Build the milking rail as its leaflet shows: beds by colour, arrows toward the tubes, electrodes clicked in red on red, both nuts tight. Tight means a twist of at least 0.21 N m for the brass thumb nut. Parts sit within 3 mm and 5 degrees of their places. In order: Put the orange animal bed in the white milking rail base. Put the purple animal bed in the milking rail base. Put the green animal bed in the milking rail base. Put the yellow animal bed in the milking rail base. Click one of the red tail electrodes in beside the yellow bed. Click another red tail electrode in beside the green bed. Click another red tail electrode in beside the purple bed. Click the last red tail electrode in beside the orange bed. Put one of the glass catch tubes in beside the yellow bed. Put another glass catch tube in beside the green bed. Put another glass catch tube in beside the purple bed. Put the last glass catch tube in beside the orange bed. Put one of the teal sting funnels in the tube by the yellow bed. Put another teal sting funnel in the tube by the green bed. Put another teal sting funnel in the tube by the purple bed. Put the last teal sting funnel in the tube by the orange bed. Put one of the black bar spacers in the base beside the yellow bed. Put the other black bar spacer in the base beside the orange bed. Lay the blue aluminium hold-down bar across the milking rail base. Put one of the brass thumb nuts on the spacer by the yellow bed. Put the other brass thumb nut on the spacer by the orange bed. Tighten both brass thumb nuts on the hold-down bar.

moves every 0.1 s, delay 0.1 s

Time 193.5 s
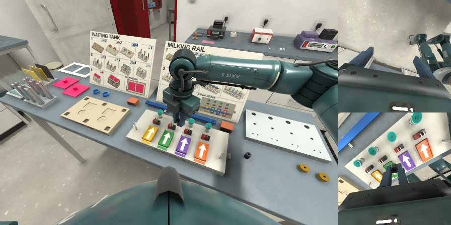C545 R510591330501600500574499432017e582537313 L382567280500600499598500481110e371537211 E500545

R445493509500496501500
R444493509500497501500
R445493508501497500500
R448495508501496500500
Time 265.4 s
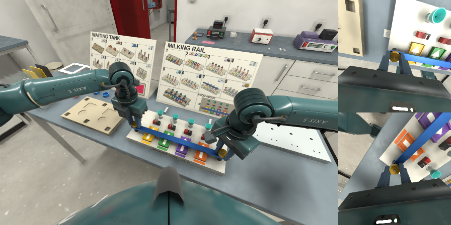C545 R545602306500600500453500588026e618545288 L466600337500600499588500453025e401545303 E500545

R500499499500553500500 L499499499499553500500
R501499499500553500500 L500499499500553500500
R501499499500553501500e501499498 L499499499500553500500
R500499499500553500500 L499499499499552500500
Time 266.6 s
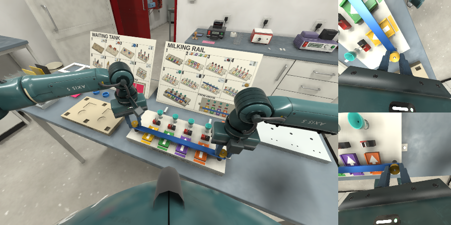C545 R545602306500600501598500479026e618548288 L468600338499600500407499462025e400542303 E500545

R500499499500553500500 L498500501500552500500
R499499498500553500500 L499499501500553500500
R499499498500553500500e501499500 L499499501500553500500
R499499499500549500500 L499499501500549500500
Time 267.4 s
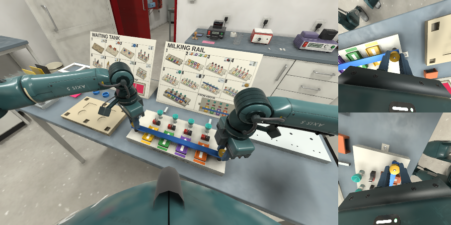C545 R545602306501600500510500400025e618550288 L468600337499600501436499577025e400541303 E500545

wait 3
R499499499500500501515 L499499500500500500514
R499499499500500501509 L499499500500500500509
R499499499500499500500
hold
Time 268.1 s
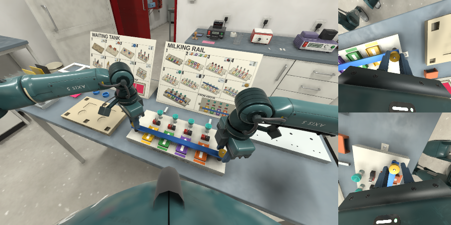C545 R545602306500600500509500400034e618550287 L468600337499600501436499577025e400541303 E500545

R500500500
hold
hold
hold
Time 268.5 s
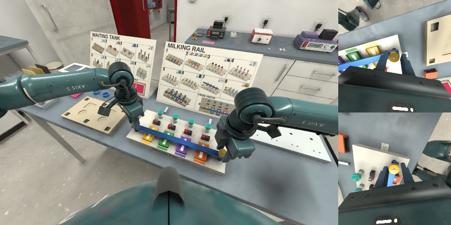C545 R545602306500600500510500401034e618550288 L468600337499600501436499577034e400541303 E500545

R500500500500489500500 L501500501500488500500
R500500500500468500500 L501500501500467500500
R500500500500453500500 L500500500500452500500
R500500500500448500500 L500500500500448500500e500500500
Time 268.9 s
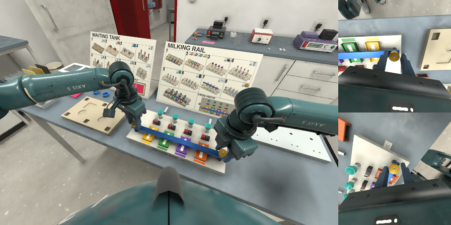C545 R545602306500600500540500408034e618549288 L468600338499600500415499553034e401542303 E500545

R500500500500447500500 L500500500500448500500
R500500500500447500500 L500500500500447500500
R500500500500447500500e500495501 L500500500500447500500
R500500500500447500500 L500501500500448500500
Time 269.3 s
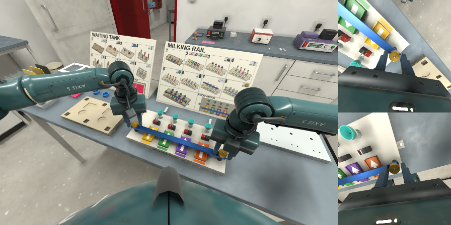C545 R545602306500600500593500464034e618549288 L468600338499600500403499477034e400542303 E500545

R500499500500448500500 L500501499501448500500
R501500501500448500500 L500500499500447501500
R501500501500447500500 L500499500500447500500e500499500
R500500501500447501500 L500499500500447500500
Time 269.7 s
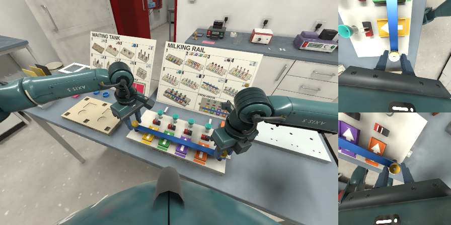C545 R546602306500600500592500540034e618547288 L467600338499600499447499415034e400543303 E500545

R499500500500448501500 L499499500500447500500
R500500500500448500500e500496501 L500500500500448500500
R500500500501447500500 L500501500500448500500
R500500500500447500500 L501501499500448501500
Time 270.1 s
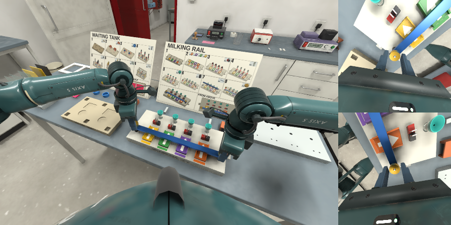C545 R546602306500600500536500593034e618546288 L466600338500600499523499403034e400544303 E500545

R500500500500448500500 L501500500500447501500
R500500500500448500500e500495501 L500500501501447500500
R500500500500447500500 L499500501501447500500e500499500
R500499500500447500500 L499500500500448500500
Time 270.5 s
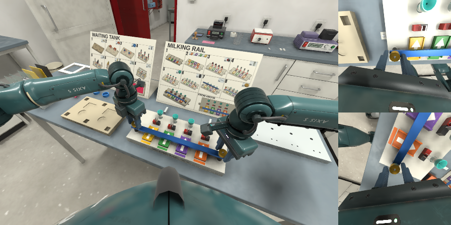C545 R545602307499600500460500592034e618545288 L466600337500600499585499447034e400545303 E500545

R500500499500448500500 L500499500500448500500
R500500499500448500500 L500500500500447500500
R500500500500447500500 L500500500500447500500
R500500500500447500500 L500500500500448501500
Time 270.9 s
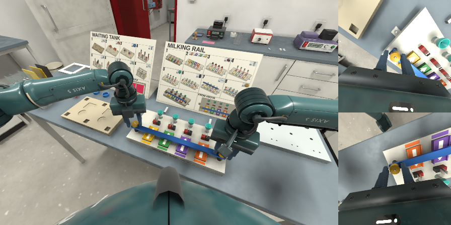C545 R545601306499600500407500536034e618544288 L466600337501600499597499523034e400546303 E500545

R500500500500447500500 L500500500500448501500
R500500500500448500500e499496501 L500500500500447500500
R500500500500448500500 L500500500500447500500e500500500
R500500500500447500500 L500500500500448500500
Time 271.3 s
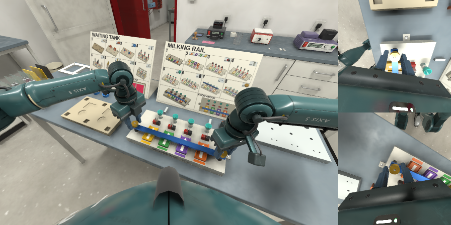C545 R545602306500600499405500469034e618543288 L467600337501600500561500579034e400547303 E500545

R500500500500459500500 L501500500500459500500
R500500500500480500500 L500500499500480500500
R500500500
L500500500
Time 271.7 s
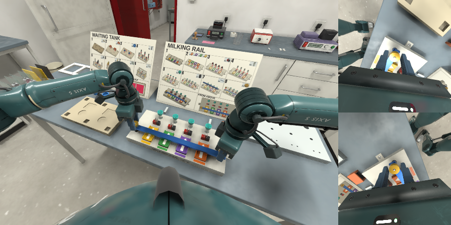C545 R545602306500600499437499422034e618542288 L467600336501600500508500600034e401548302 E500545

R500500500500501499483 L500500500500500500483
hold
R500500500500500500500
hold
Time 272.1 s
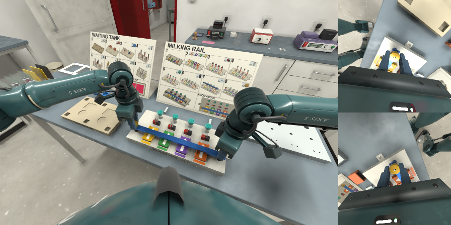C545 R545602306501600499437500423026e618542289 L467600337501600500508499600026e400548302 E500545

hold
hold
R500500499500512501500 L500501500500512500500
R500501499500533501500 L500501500500532500500
R500501499500548500500e502501499 L500501499500546500500
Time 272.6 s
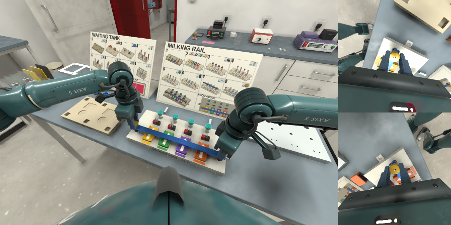C545 R545602306500600500427500432026e618543288 L467600337501600500521499598025e400548302 E500545

R500501499500553500500 L500501499500550500500
R500501499500554500500 L500500499500551500500
R500500499500554500500 L501500499499551500500
R500500499500554500500e500501500 L500500499499551500500
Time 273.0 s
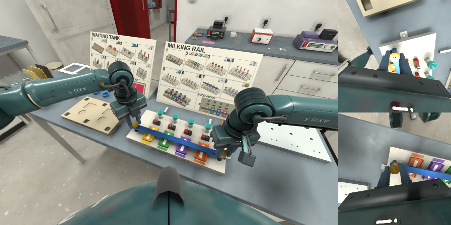C545 R545602306500600500400500503026e618543288 L467600337501600500582500557025e400547302 E500545

R500500499500553500500 L500501499500551500500
R501500499500553500500 L500501498500551500500
R501500499500554500500 L499501498499551500500
R501500499500554500500 L499501498499552500500e499495500
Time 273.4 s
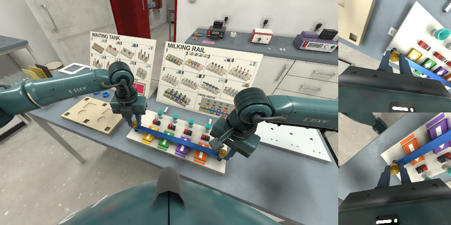C545 R545602306500600500432500573026e618544288 L466600337500600499599500485025e401546303 E500545

R501500499500554500500 L499501498499551500500
R501500499500554500500e501500499 L499501498499551500500
R501500499500554500500 L498501498499551500500
R501500499500554500500 L498501498499551500490
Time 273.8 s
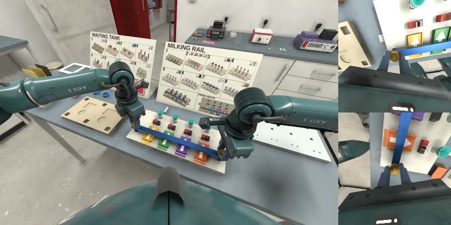C545 R545602306500600500505500600026e618545288 L467600338500600499561499421025e401544303 E500545

R501500499500553500500 L498501499499551500500
R501500498500553500500 L498501499499551500500
R501500498500554500500e500500499 L498500499499551500500
R501500498500554500500 L498500499499551500500
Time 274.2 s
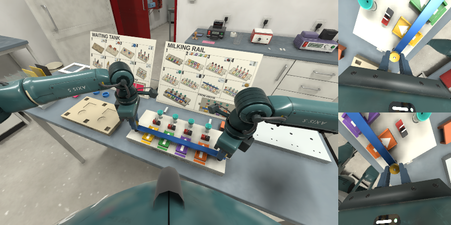C545 R545602306500600501568500573026e618547288 L467600338499600499499499400025e400544303 E500545

R500500498500554500500 L498500500499550500500
R500500499499542500500 L498500500500551500500e501495501
R500500499499522500500 L498500500500551500500
L499500500500540500500
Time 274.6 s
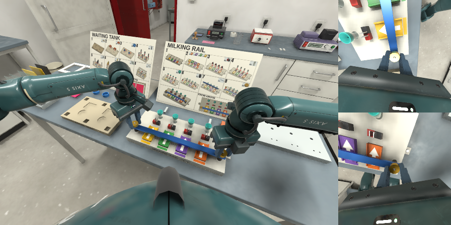C545 R545601306500600500600500507027e618547288 L467600338499600500424499435025e400542303 E500545

L499500500500521501500
hold
hold
R500500500500501500515 L499500499500501500515
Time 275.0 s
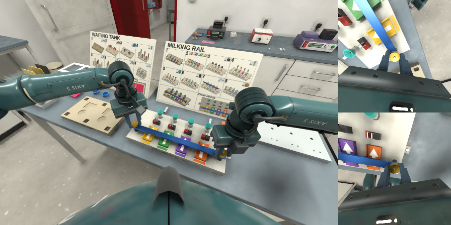C545 R545601306500600500600500505027e618547288 L468600338499600500410499456026e400542303 E500545

R500500500500501500512 L499500499500501500512
hold
hold
R500499500 L500498501
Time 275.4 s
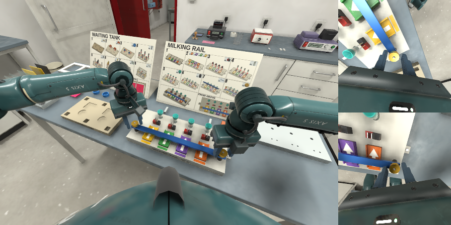C545 R545601306500600500600500504039e618547288 L467600338499600500410499457038e400542303 E500545

R500492500 L500492501
R501483500 L499483500
R505473499 L494473500
R512466500 L488465501
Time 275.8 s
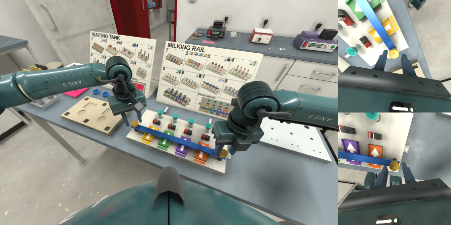C545 R546596306500600500600500504039e618546288 L467595338499600500410499457038e400540303 E500545

R523464501 L477462500
R533467502 L467464500
R537471502 L463469499
R537475501e518487468 L466474498
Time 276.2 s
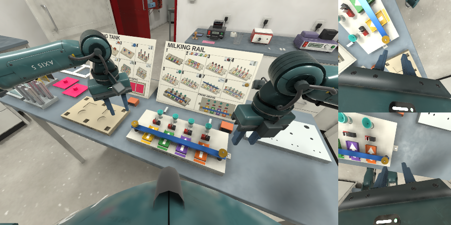C545 R557581306500600501600500504039e624539280 L456579338499600501410500457038e394534298 E500545

R528481500 L473481499
R518487499 L481488501
R509494500 L489495502
R503498500
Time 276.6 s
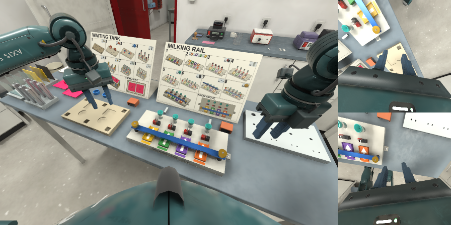C545 R567575306500600500600500504039e630536269 L445572338499600500410499457038e387531292 E500545

hold
hold
hold
hold
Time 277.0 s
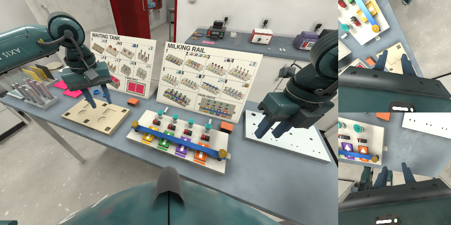C545 R568574306500600500600500504039e630536269 L445572338499600500410499457038e387531291 E500545

hold
hold
hold
hold
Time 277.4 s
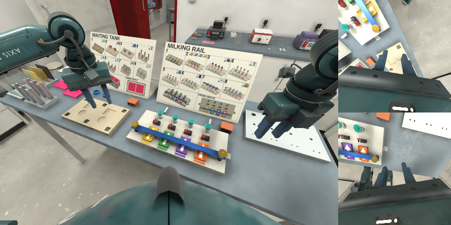C545 R568575306500600500600500504039e630536269 L445572338499600500410499457038e387531291 E500545

done
